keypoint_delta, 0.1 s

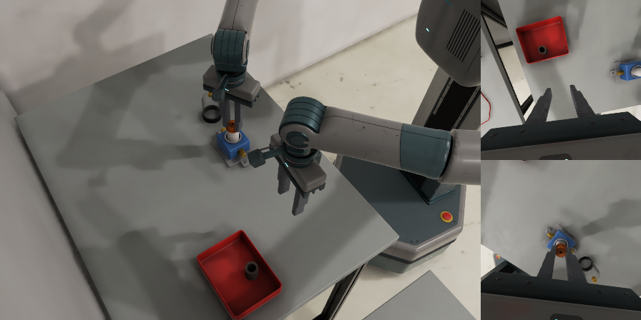R -23 929 751, 0 100 0, -89 0 46, 24. L 105 862 489, 1 100 0, -47 0 88, 48. Camera 1041, 0 82 57, 100 0 0

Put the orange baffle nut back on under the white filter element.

R499501500484500495518500507 L500500500
